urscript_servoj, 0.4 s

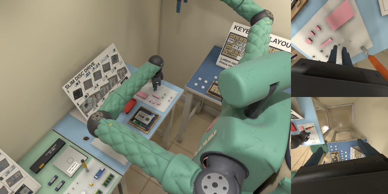R joints -27 88 54 105 95 -116 14, 543 -718 1225, 0 0 -100, 0 -100 0, 110. L joints 76 -9 -95 88 -104 86 -47, 551 -386 841, 0 0 -100, 57 -82 0, 16. Torso joints 670. Camera 174 535 1978, 27 -57 -78, -90 -44 0
servoj([-0.4707, 1.5291, 0.9420, 1.8308, 1.6529, -2.0305, 0.2506]) # right
rq_move(0) # right
servoj([1.3310, -0.1605, -1.6572, 1.5435, -1.8116, 1.5096, -0.8127]) # left
rq_move(218) # left
set_torso([0.670])

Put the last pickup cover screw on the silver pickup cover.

servoj([1.3176, -0.1551, -1.6424, 1.5312, -1.8268, 1.5249, -0.5521]) # left
rq_move(227) # left
